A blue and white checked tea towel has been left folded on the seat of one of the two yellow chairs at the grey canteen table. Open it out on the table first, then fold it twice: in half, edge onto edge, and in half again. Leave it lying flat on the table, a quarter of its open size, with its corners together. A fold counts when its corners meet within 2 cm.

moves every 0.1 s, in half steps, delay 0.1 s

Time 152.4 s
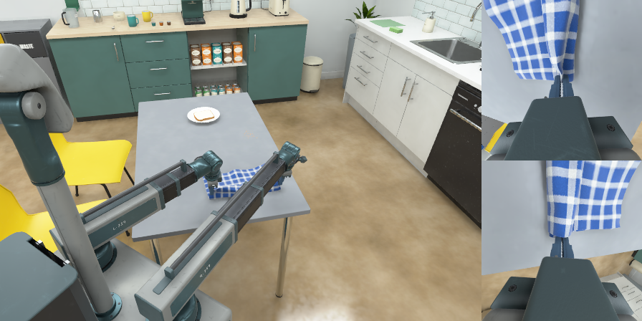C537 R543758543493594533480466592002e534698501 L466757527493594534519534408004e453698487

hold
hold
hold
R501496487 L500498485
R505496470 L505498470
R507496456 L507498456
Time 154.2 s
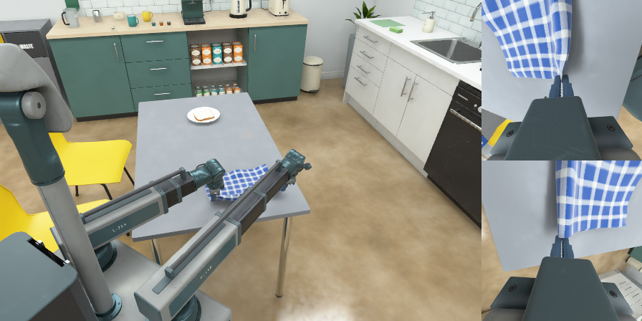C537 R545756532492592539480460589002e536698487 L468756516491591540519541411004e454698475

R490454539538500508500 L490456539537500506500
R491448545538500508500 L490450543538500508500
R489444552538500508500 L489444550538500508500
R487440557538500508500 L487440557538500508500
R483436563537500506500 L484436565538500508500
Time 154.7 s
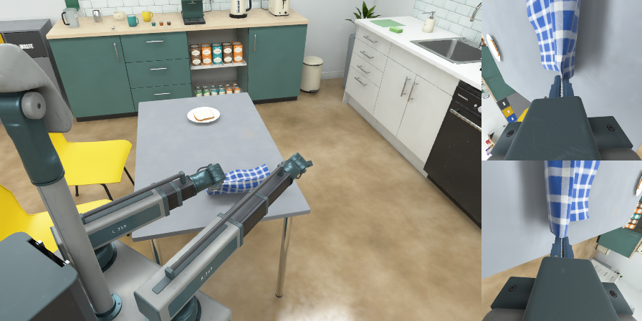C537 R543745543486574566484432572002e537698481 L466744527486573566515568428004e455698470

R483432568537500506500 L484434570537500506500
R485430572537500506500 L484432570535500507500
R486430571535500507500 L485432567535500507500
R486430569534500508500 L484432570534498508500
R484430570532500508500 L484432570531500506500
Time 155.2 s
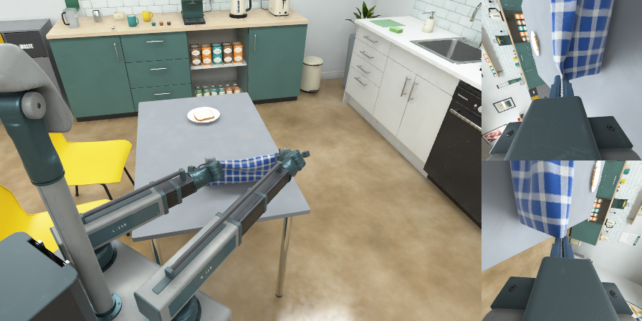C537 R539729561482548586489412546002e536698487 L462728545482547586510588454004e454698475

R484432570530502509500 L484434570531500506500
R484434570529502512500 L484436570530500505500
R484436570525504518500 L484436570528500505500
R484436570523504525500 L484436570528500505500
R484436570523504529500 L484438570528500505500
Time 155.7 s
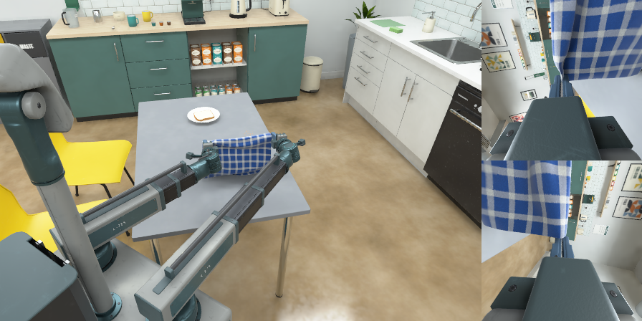C537 R535714579480525595498403525002e534698499 L458714562480524595505597476004e453698487

R484438570521504530500 L484438570526500504500
R485438572520502531500 L484440570526500504500
R486442569520500531500 L485442567524500505500
R487452557515500526500 L487452557519500505500
R490464539511500517500 L489466541514500503500
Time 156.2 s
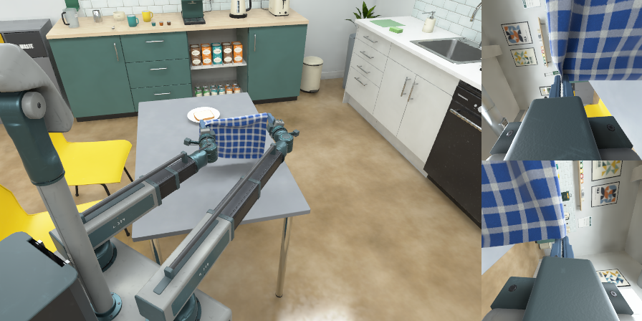C537 R530698600479499598528404505002e532698516 L454698584479499598500600501004e451698502

R495478519506500508500 L495478519
R498488505 L497488503
R499492498501500502500
R498494496
hold
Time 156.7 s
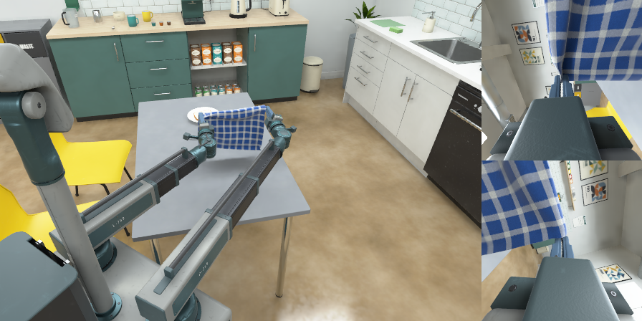C537 R529694606479492598536407500002e531698522 L453694589480492598498600508004e451698508

hold
hold
hold
hold
hold
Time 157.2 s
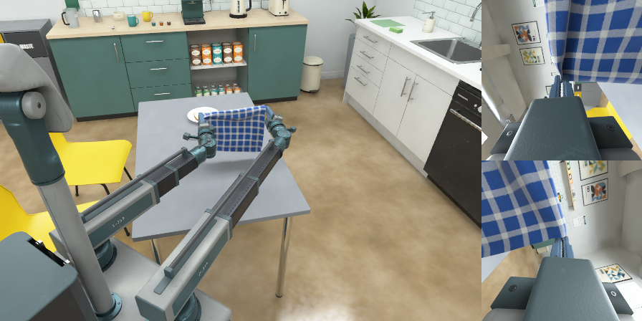C537 R529694605479492598536407500002e531698522 L453694589480492598498600508004e451698508

hold
hold
hold
hold
hold
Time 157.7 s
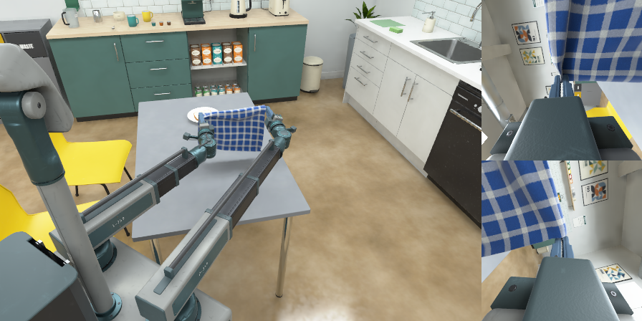C537 R529694605479492598536407500002e531698522 L453694589480492598498600508004e451698508

hold
hold
hold
hold
hold
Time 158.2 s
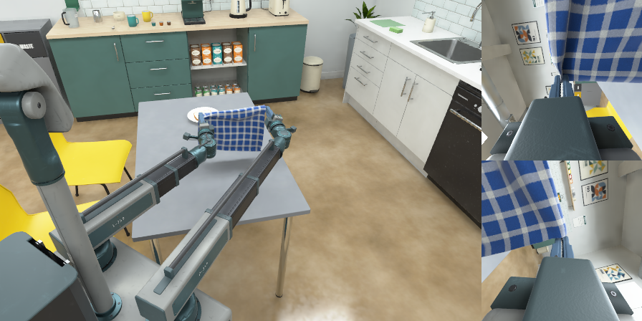C537 R529694605479492598536407500002e531698522 L453694589480492598498600508004e451698508

hold
hold
hold
hold
R499492498 L499494498
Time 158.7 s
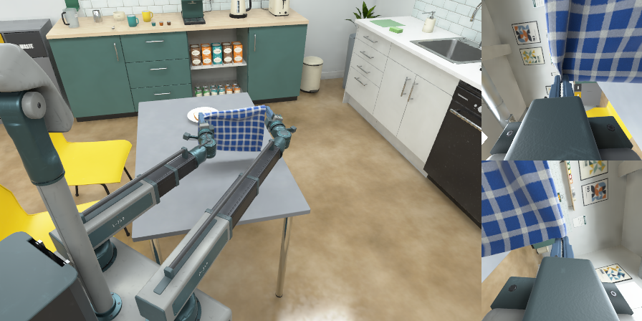C537 R529694605479492598536407500002e531698522 L453694589480492598498600508004e451698508

R499484498e501488502 L499484498e501488502
R499468498e501472502 L499468498e501472502
R499450498e501460502 L498452496e501460502
R499440498e501456502 L499442498e501456502
R499436498e501454502 L499436498e502454504
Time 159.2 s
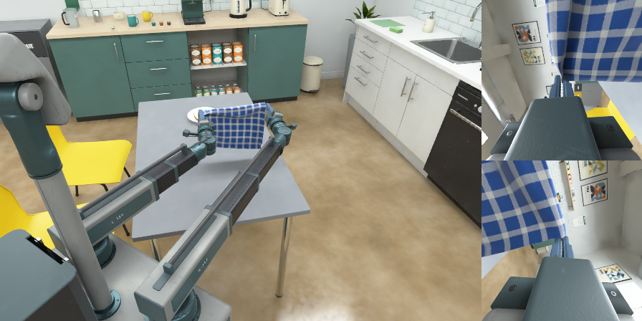C537 R529689605479492598536407500002e531693522 L453689589480492598498600508004e451693508

R499440498e501456502 L497440499500500500500e501456502
R499444498e501456502 L497444499e501456502
R499446498e501456502 L499446498e501456502
R499452498e501456502 L499452498e503456501
R499464498e500464500 L498466496e503464501
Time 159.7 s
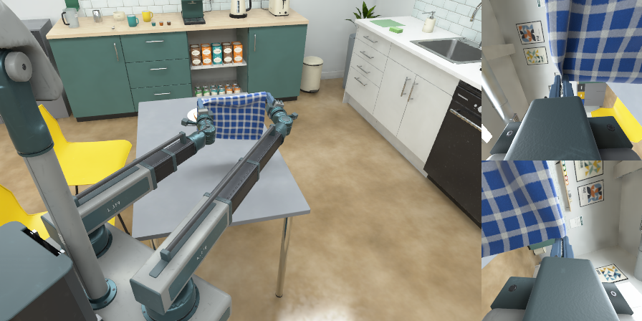C537 R529675605479491597536407499002e531680522 L453675589480491597498600509004e450680508

hold
hold
hold
hold
hold
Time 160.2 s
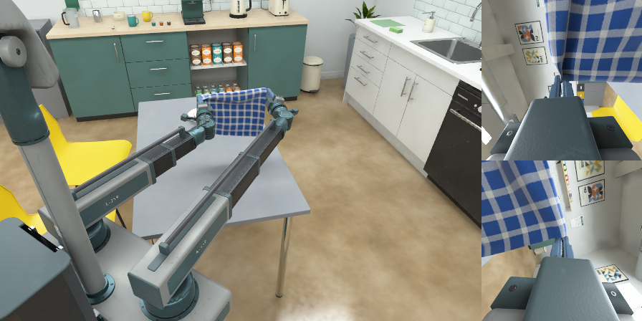C537 R529672606479492598536407500002e531676522 L453671589480492598498600508004e450676508

hold
R503506497497502493500 L502506499496500500500
R507518495494502485500 L506520498490500498500
R513530490489502479500 L511530495485502495500
R518536486485504474500 L514536496481504497500
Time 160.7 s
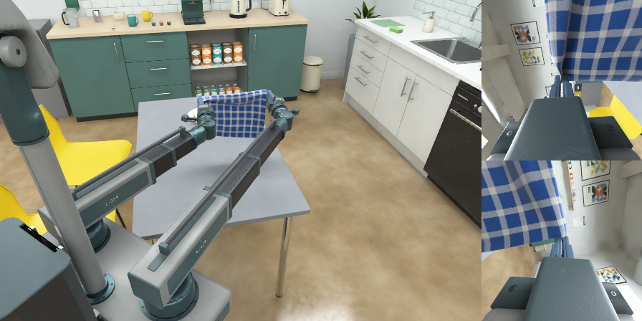C537 R530675605480497598529404503002e532676521 L454674589480497598500600503004e451676508

R520538481484506472500 L517540499481506497500
R521538478484508472500 L520540502481508497500
R527538476484508472500 L525538503481510497500
R533536471485510474500 L528536504481512497500
R544536460483514481500 L537538506481518497500
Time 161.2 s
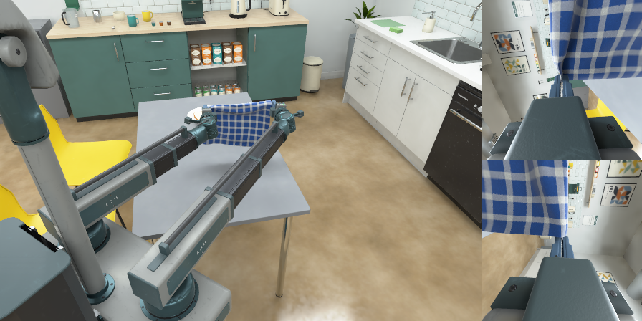C537 R537686600487515598504401515002e533676517 L459685590487514598502599486004e452676508

R551536450482520488500 L548536510482522499500
R554530443484524494500 L554530514485526500500
R554524438487528499500 L557524517487530501500
R553518436489532500500 L561518520489532500500
R552514437492534501500 L563514521492532501500
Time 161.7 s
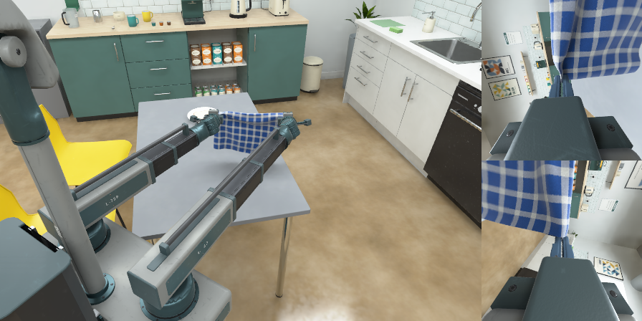C537 R551694586509529595502404529002e533676506 L473694594509528595497596472004e453676513

R547510437494532500500 L565510520494532500500
R543508436494532500500 L567508520494532500500
R541504437496534502500 L569506519496534502500
R541502437498534501500 L572504517496534502500
R540500435498534501500 L578500515498532501500
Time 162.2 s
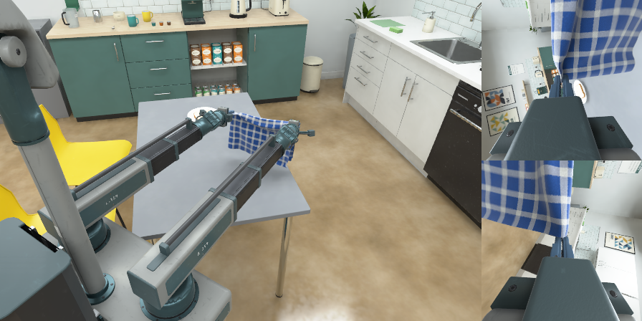C537 R563697570536533587512406531002e529676494 L491697600536534587487594469004e454676523

R537500434498534501500 L581498512501532502500
R536498435500534500500 L584496508502532504500
R536496435500534500500 L587496505503532503500
R533496434500534500500 L590496501504530505500
R531496435500534500500 L591496499505528507500
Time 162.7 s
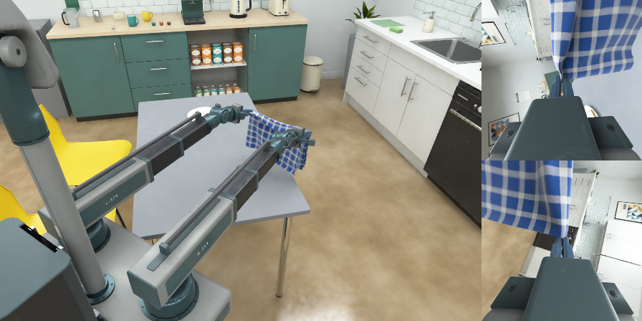C537 R573698553560534572521406527002e524676486 L513698604558534574476594475004e462676535

R528496438500534500500 L592494496507526506500
R528496443500532500500 L592494496507526506500
R527494445500532500500 L592494496507526506500
R527494450500532500500 L591496494507524506500
R526494454500530500500 L590494492507522506500
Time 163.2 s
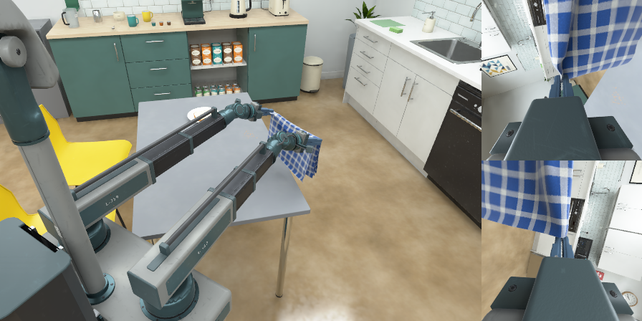C537 R581698538578534552528406520002e520676483 L538698604572534561466593487004e477676544

R525494457500528500500 L590494492509522505500
R527494461500526500500 L592494492508522503500
R526494465500526500500 L590494492508520503500
R527496467500526500500 L589494491508518503500
R524496470500524500500 L587494490508516503500
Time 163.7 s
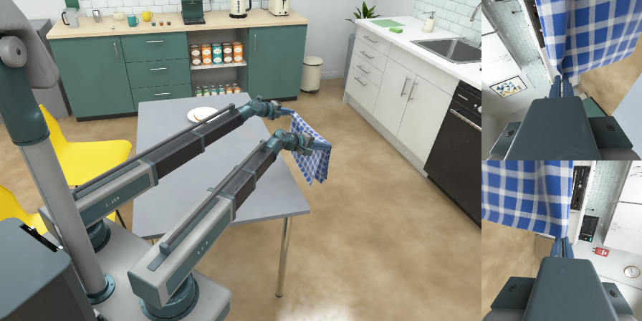C537 R588698528589534531532406512002e520676486 L563698602581534549461592501004e495676551

R521496478500520500500 L570496490506514504500
R515496485500514500500 L549496492505510502500
R508494492 L524494496
R503494497500502500500
hold
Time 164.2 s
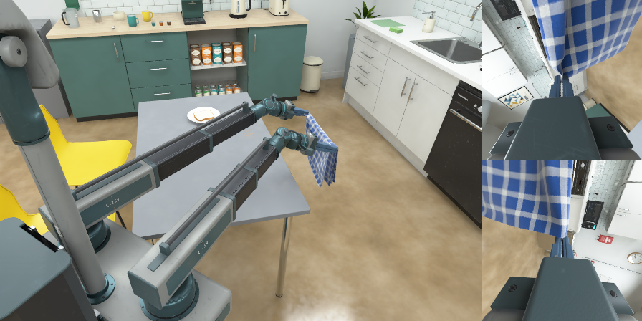C537 R593698524592534519533406508002e523676490 L577698601584534543459591508004e508676555

L497494499
hold
hold
hold
L497494499
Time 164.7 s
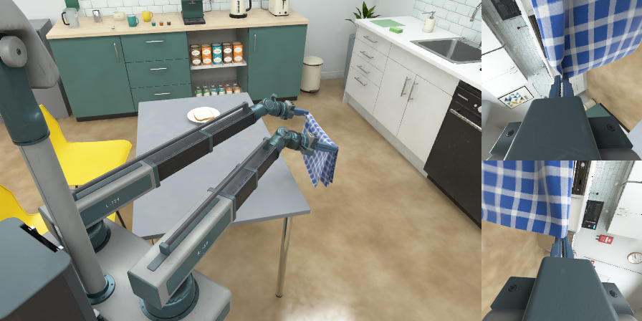C537 R593698524592534519533406508002e523676490 L577698601584534543459591508004e508676555

hold
hold
hold
hold
hold
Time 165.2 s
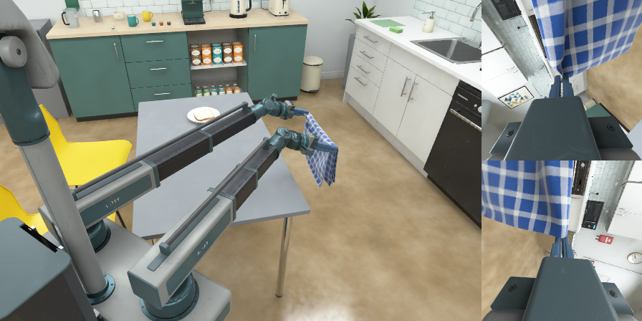C537 R593698524592534519533406508002e523676490 L577698601584534543459591508004e508676555

hold
hold
hold
hold
hold
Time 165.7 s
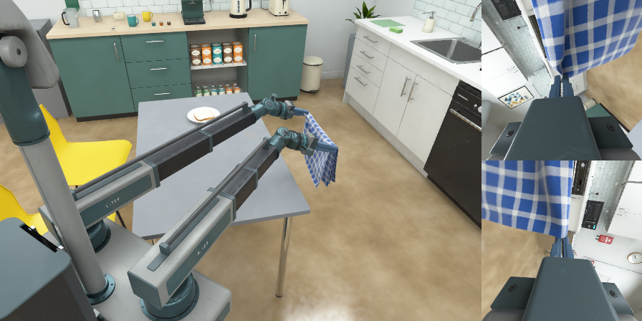C537 R593698524592534519533406508002e523676490 L577698601584534543459591508004e508676555

hold
hold
hold
hold
hold
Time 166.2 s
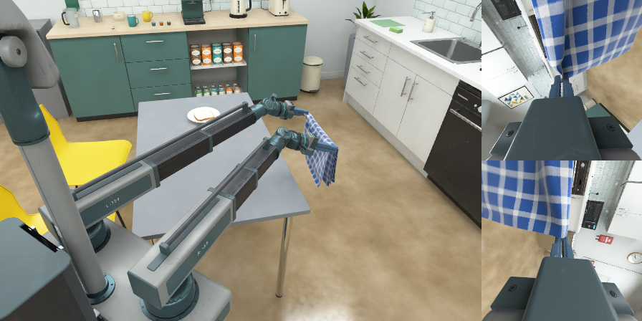C537 R593698524592534519533406508002e523676490 L577698601584534543459591508004e508676555

hold
hold
hold
hold
hold
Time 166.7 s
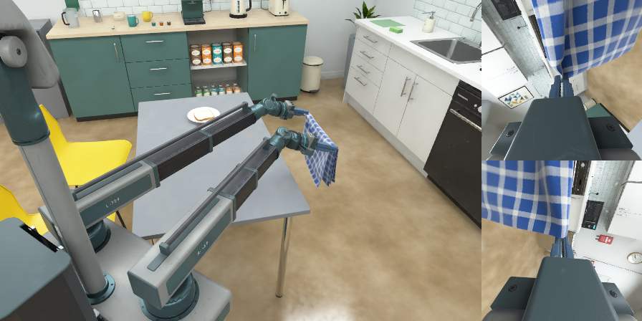C537 R593698524592534519533406508002e523676490 L577698601584534543459591508004e508676555

hold
R498496496
R498504496e500510500 L497504499e501510502
R499520498e501524502 L497520499e501524502
R498536501e502538504 L500536500e502538504
R497548499e503544503 L500548500e503544503
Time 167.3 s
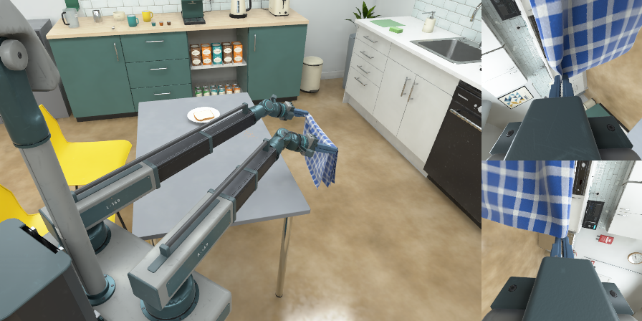C537 R593700524592534519533406508002e523678490 L577700601584534543459591508004e508678555

R499554498e503546501 L499552498e503546503
R499550498e503544501 L497548499e503544501
R499548498e503544501 L497546499e501544502
R497546499e501544502 L497546499e501544502
R499544498e501544502 L499544498e501544502
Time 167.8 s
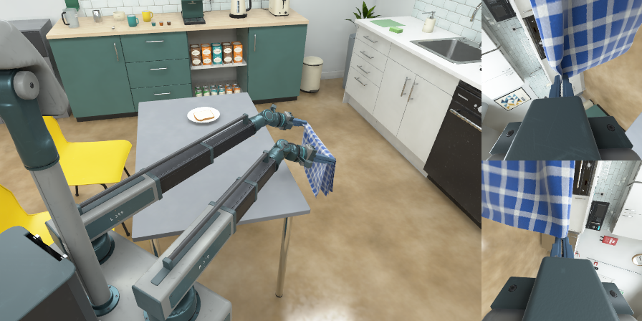C537 R593712524591536519535407508002e524691490 L577712601583535542458590507004e508691555

R499538498e500544500 L499538498503500497500e500544500
R499528498e498540501 L499526498e498540501
R497512499e498522501 L499510498e498522501
L497498499
hold
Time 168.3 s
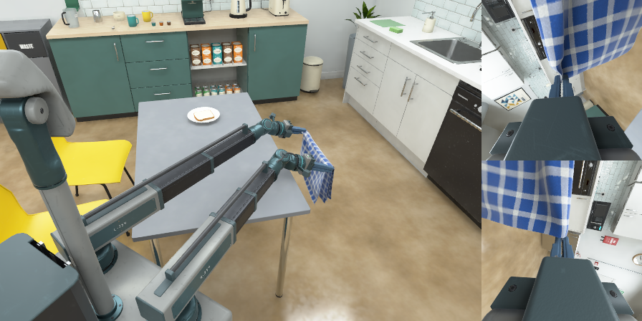C537 R593723524592534519533406508002e523701490 L577723601584534543459591508004e508701555

hold
hold
hold
hold
hold
R495496498 L496496500
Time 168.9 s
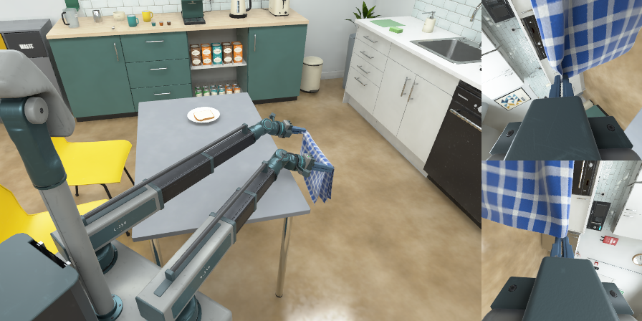C537 R593723524592534519533406508002e523701490 L577723601584534543459591508004e508701555

R481504495500500504500 L481504495496502502500
R461516490498500510500 L461514490492504506500
R443528487498500516500 L443526487485506511500
R431538486496500521500 L431538486482506514500
R427546485495500524500 L427544485480508519500
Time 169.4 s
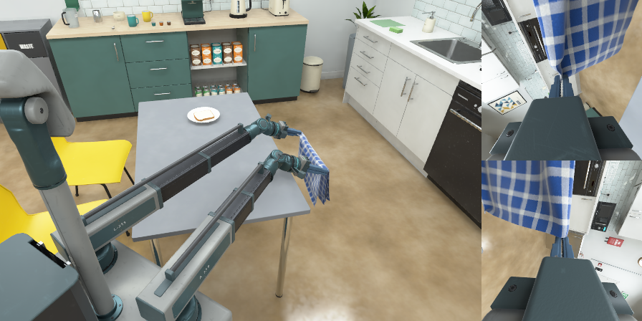C537 R586726522590540519539408509002e518701488 L570726599583540538455589504004e502701556

R428550485495500528500 L428548483479508522500
R428550485495500530500 L428548485478508525500
R426550484494500531500 L427548485480506524500
R424546484493500529500 L426546484482504525500
R424544484495500528500 L423544482485504526500
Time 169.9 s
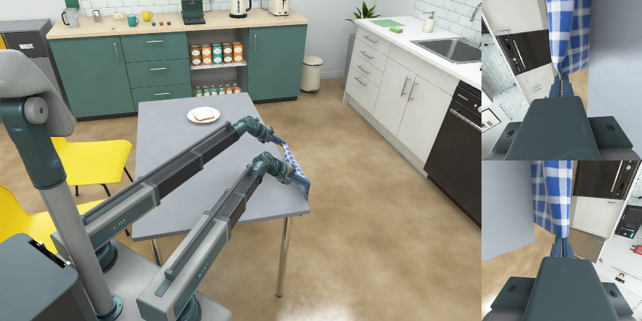C537 R567740518577562516560421514002e508701485 L551740595575561523439579491004e489701560

R423542482495500528500 L423540482486504528500
R421540483495500528500 L421538483487502527500
R419534484495500528500 L419534484491500525500
R419530482496502526500 L419528482493500525500
R416524481496500521500 L416522481494502522500
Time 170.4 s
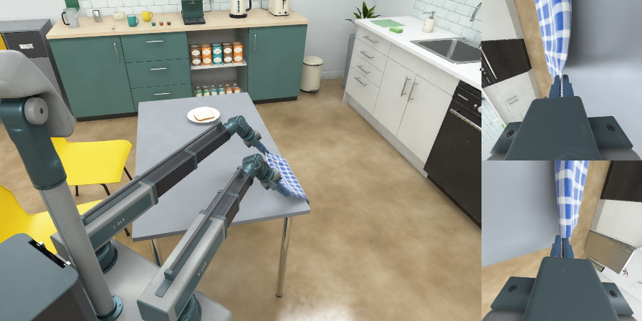C537 R546751514559579513578439517002e500701482 L530751591559579514422561484004e479701561

R414518482495500519500 L415518484495502519500
R416514481496500517500 L417512483498500516500
R417510483499500513500 L418508480498500512500
R419506482499500509500 L416504481498500510500
R417502483498500505500 L417502483
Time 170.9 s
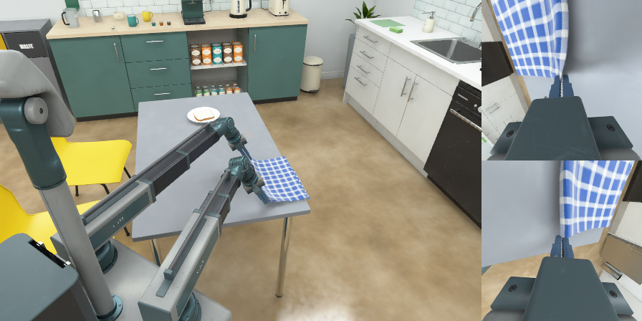C537 R524756509546588510586453519002e488701479 L508756586546588510414547482004e466701558

R417500483 L419500482500500504500
R421500483499500503500 L421500481
R437500485 L435498486
R454500489 L455498491
R475500493 L476498495
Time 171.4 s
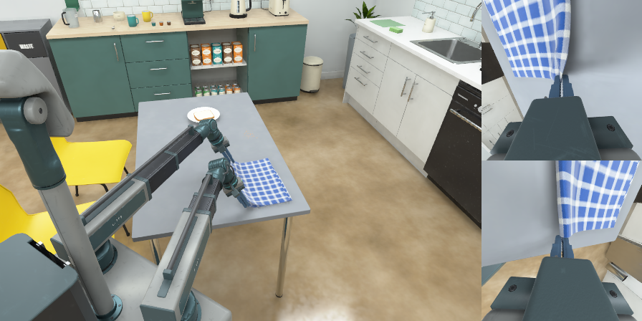C537 R503757505544590509587455520002e472701474 L487757582543590509412544481004e449701553

R490498498501500502500
hold
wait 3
R501496497500500500538 L499496498500500500536
hold
hold
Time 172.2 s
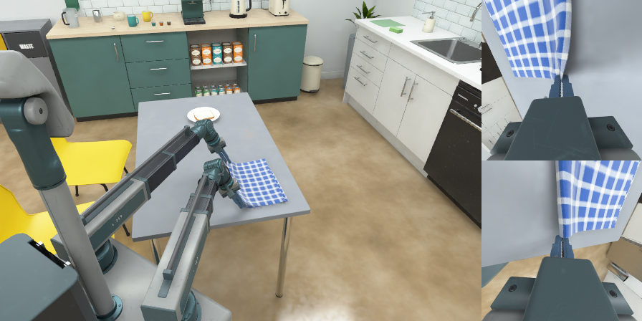C537 R500757504543590509588456519002e469701474 L484757581543590509412544481004e446701552

hold
hold
hold
hold
hold
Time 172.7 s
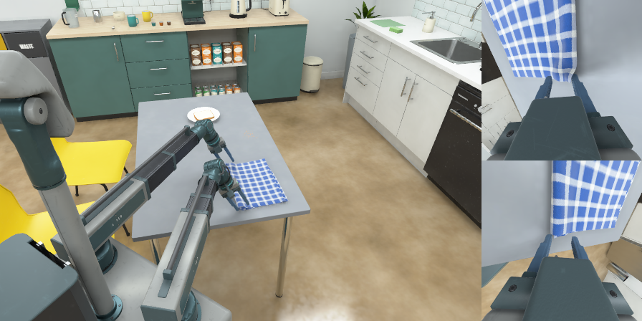C537 R500757504543590509588456519040e469701474 L484757581543590509412544481040e446701552

hold
hold
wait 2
R500488500e501490502 L499488498e503490501
R500474500e501476502 L499472498e503476501
R499456498e498462501 L501456497e500462500
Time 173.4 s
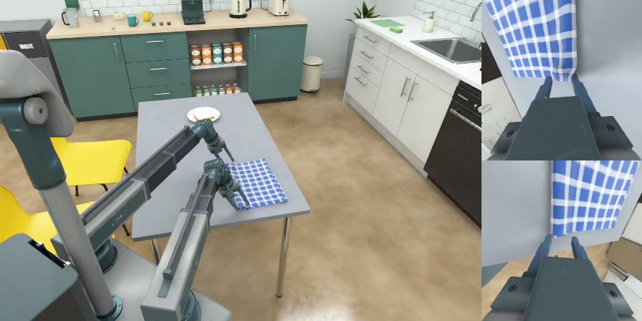C537 R500757504543590509588456520040e469700474 L484757581543590509412544481040e446700552

R499444498e496456500 L501444497e497456499
R499440498e493454499 L499438498e494454500
R499440498e496456500 L499438498e494456500
R499442498e498456501 L500442500e498456501
R501444497e500456500 L500444500e501456502
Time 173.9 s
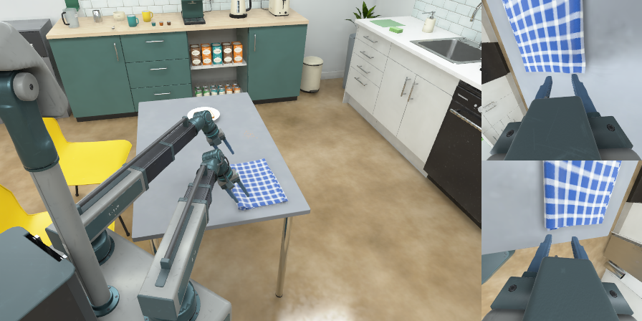C537 R500745504545589509587454519040e469689473 L484745581545589510413546482040e445689552

R501444497e501456502 L499444498e501456502
R499448498e503456501 L499448498e503456501
R499460498e506458504 L499458498e508458503
R499476498e506476504 L501476497e507476501
hold
